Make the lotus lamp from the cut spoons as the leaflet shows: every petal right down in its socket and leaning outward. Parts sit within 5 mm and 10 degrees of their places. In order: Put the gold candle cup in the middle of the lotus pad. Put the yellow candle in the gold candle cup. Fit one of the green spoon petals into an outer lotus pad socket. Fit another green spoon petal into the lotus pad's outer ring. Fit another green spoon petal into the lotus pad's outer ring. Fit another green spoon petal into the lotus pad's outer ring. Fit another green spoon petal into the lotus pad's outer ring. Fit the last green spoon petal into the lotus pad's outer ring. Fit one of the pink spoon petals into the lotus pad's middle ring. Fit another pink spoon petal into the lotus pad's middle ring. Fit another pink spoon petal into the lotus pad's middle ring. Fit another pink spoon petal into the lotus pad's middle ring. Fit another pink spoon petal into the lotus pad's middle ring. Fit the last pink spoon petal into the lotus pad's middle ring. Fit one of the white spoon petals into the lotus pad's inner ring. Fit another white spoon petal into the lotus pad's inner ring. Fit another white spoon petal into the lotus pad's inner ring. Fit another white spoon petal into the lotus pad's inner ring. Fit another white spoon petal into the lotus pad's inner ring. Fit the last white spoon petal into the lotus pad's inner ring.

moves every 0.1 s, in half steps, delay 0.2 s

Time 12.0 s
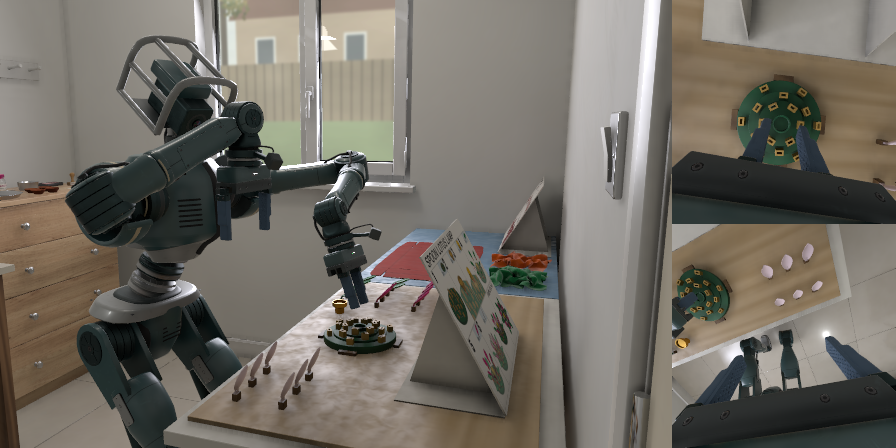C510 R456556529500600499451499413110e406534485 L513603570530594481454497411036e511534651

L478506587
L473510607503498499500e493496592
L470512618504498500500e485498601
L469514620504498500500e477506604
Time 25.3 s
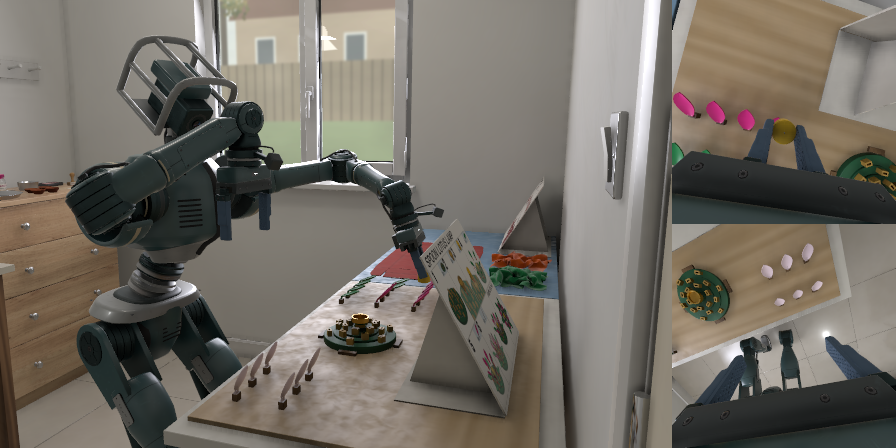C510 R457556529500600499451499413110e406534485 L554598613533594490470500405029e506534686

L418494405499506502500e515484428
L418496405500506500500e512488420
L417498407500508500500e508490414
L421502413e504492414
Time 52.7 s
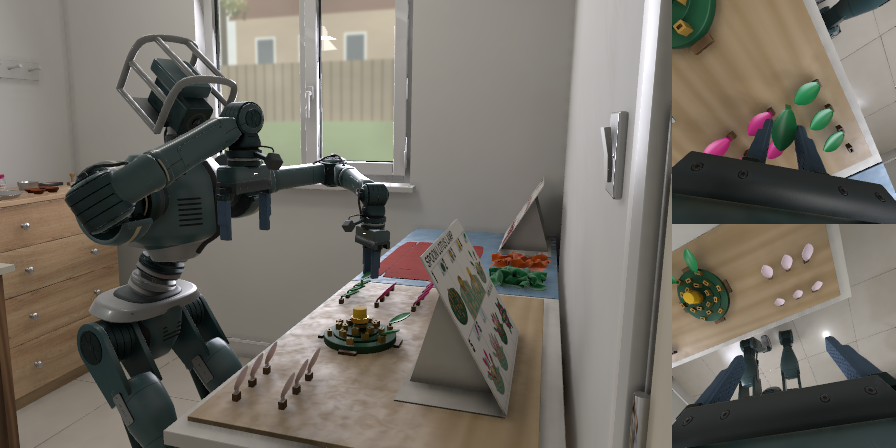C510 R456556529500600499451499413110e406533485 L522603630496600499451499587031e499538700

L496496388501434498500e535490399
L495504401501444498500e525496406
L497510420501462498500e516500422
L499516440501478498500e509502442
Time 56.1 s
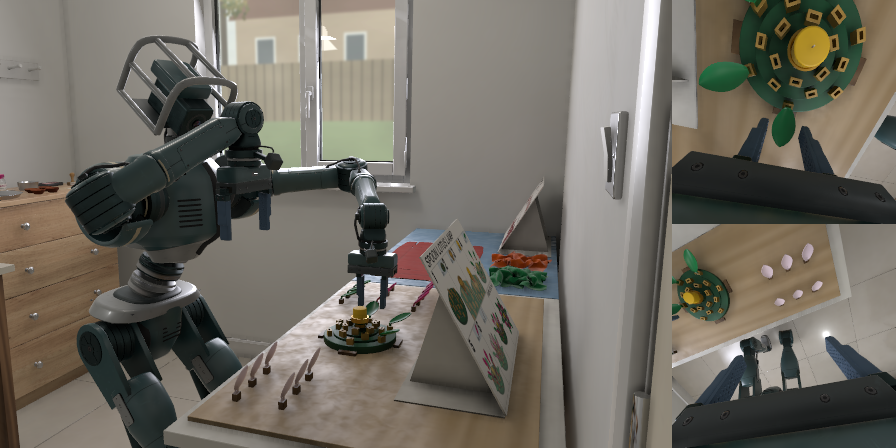C510 R456556529500600499451499413110e406534485 L521610592499600500405499532043e511538664

L500490588497562501500
L496498606497578503500
L496502615497586503500
L497506617498590504500e454508606
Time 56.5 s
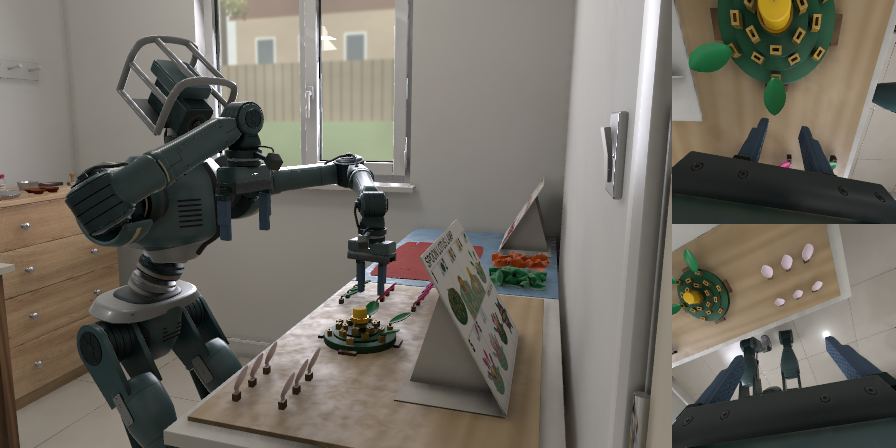C510 R457556529500600500451499413110e406534485 L521605604498600499418499557043e509537677

L496508619500592504500
L494508618500592504500
L494510614500586504500
L497510608501580503500
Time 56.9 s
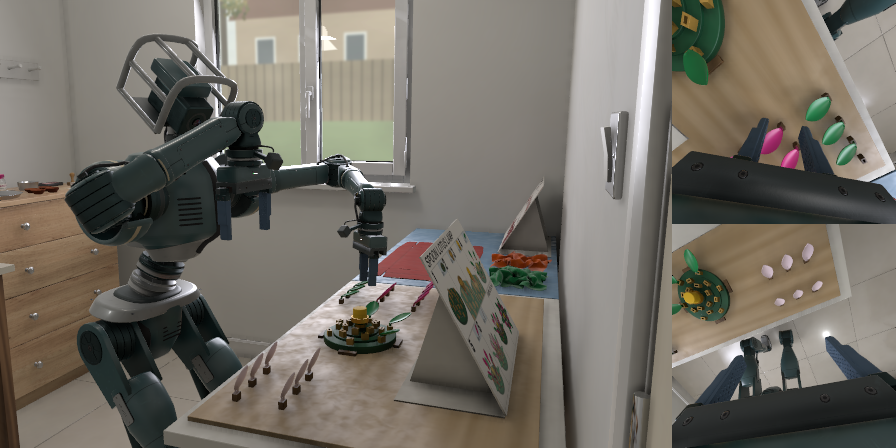C510 R457556529500600500451499413110e406533485 L520606629495600499470500595043e500539700

L498510596501564503500
L497510578503540503500
L499512555502520501500
L498514532
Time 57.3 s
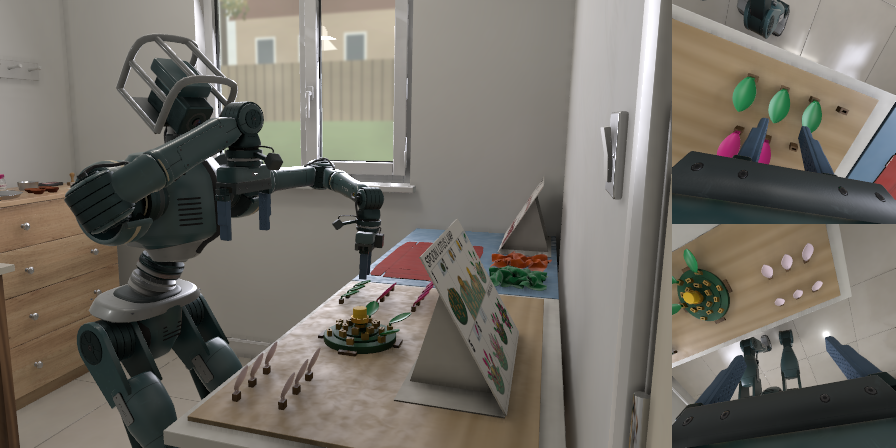C510 R456556529500600500451499413110e406533485 L519608652493600501526501597043e486543715

L500512515
L500506504502500501500
hold
hold
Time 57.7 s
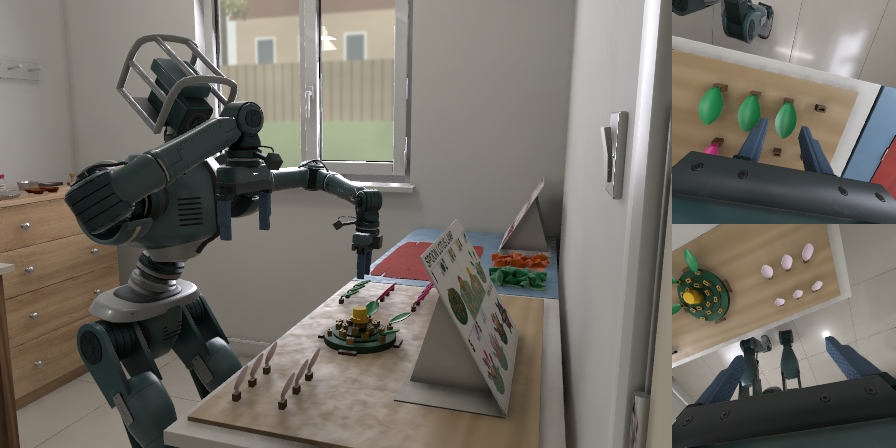C510 R456556529500600499451499413110e406533485 L519611660493600502535500594043e481544720

hold
L499520502500498500500
L498536504500496500500
L498534504
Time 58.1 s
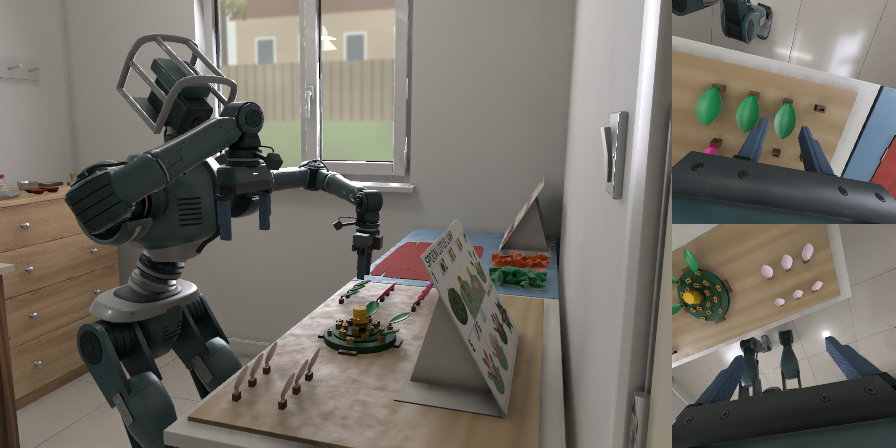C510 R456556529500600499451499413110e406533485 L519612660493600503535500594043e481544719

L499520502
hold
hold
L500500500500500500484
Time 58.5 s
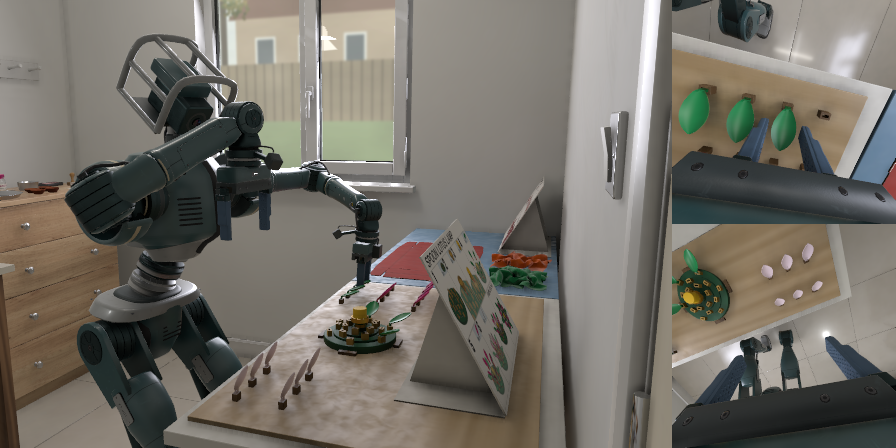C510 R456556529500600499451499413110e406533485 L518618661492600503533500594043e482545719

hold
hold
hold
hold
hold
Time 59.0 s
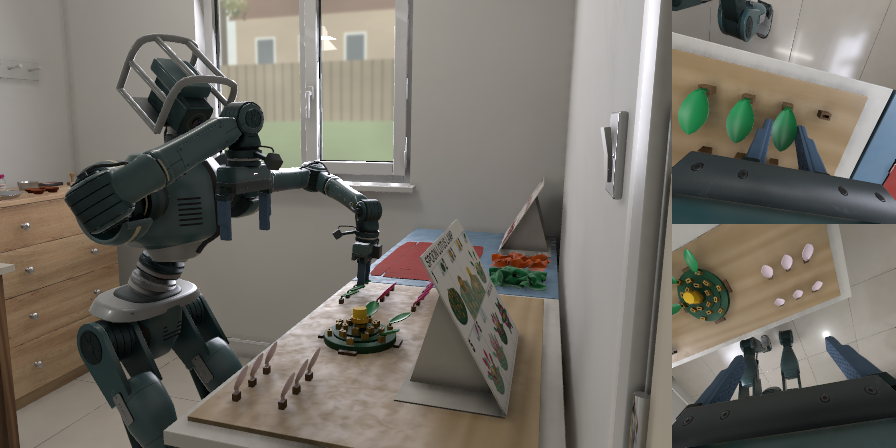C510 R456556529500600499451499413110e406533485 L518618661492600503533500594031e482545719

L500500500500500500495
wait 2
L500494500
L501488498
L501478498
L502470496
L499466488500494500500
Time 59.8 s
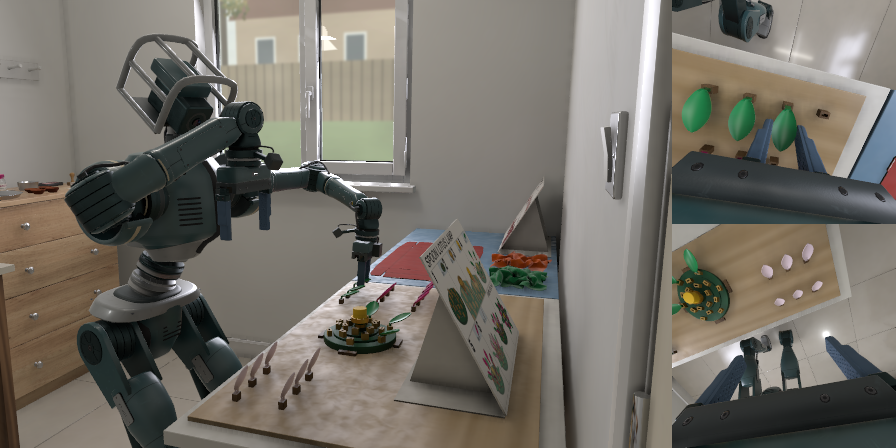C510 R456556529500600499451499413110e406533485 L519616661492600503533500594031e482545719

L493466477500484500500
L487472452499458497500
L481480430499432497500
Re499500502 L478488418499414497500e540486465
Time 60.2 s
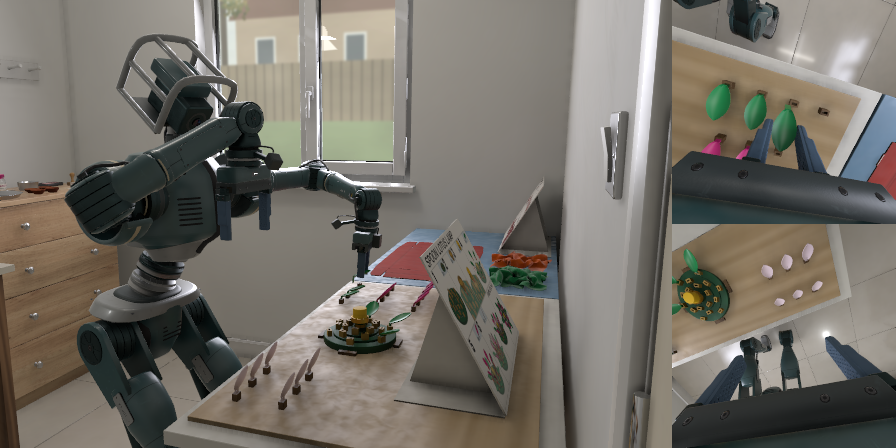C510 R456556529500600499451499413110e406533485 L518609657493600502524500597031e482544719

L477492415499406497500
L477492415499402497500
L475496416498402499500
L476498417501402498500
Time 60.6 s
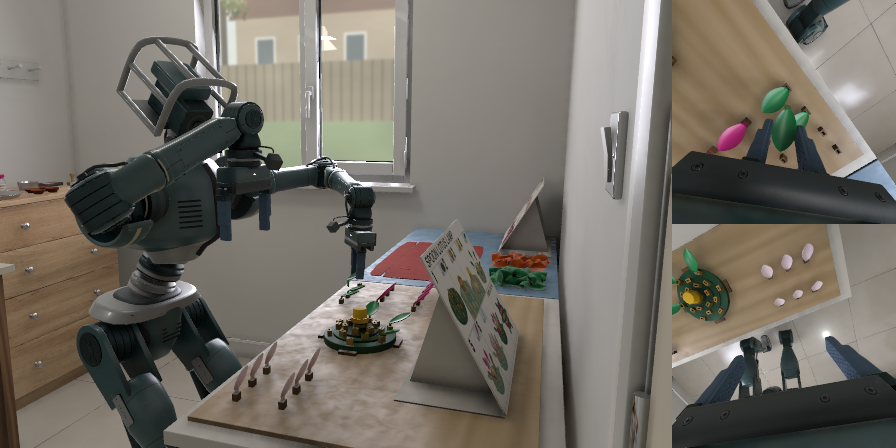C510 R456556529500600499451499413110e405533485 L513606640495600498461500592031e490541712

L476498417501402498500
L477498415501402498500e545484426
L476498417500404500500e540480422
L477498419500404500500
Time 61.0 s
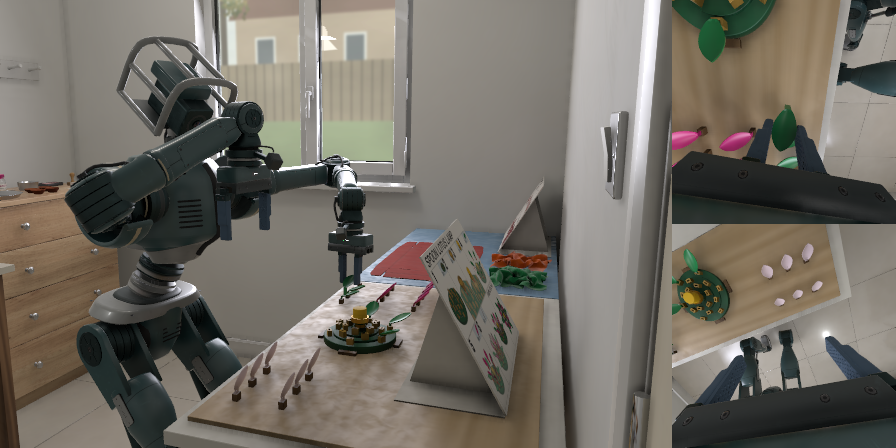C510 R457556529500600499451499413110e405533485 L508606622498600497410500543031e500539699

L476498419502402501500
L475500416502404501500
L474502418502410501500
L477502426500432500500
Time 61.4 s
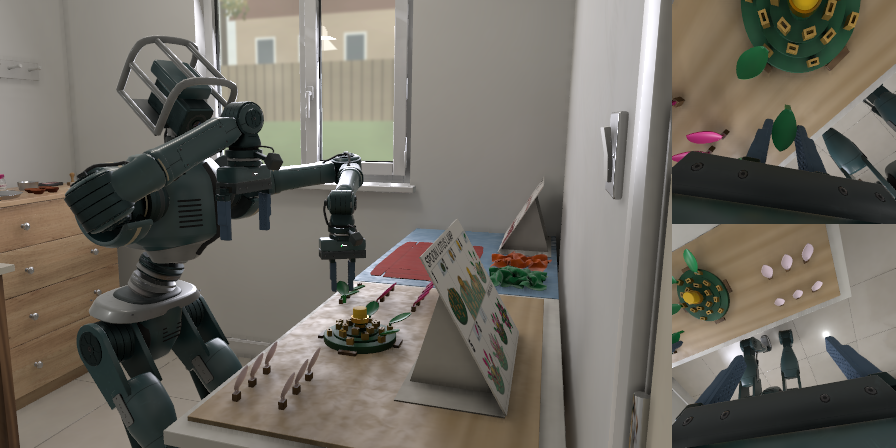C510 R456556529500600499451499413110e405533485 L503605604500600499404500474031e508536680

L481504436500458500500e507494431
L487508457499480502500
L494512475
L498510490
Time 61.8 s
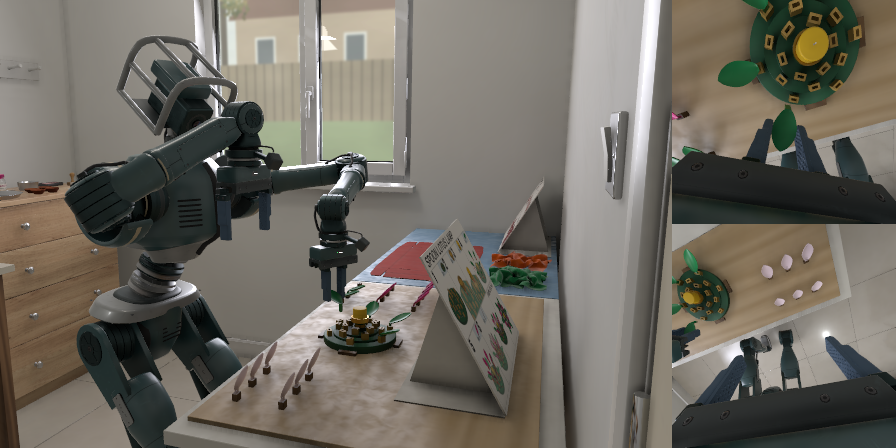C510 R456556529500600499451499413110e405533485 L498606589500600500424500435031e511535662

hold
hold
L501504503497500501500
L501508503
